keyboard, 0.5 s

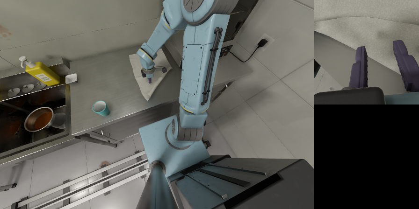R -48 541 440, 1 100 -4, -30 4 95, 34. Camera 607, 0 90 45, 100 0 0

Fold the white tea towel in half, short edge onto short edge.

> a3 f13 w106 i3 q18 j2
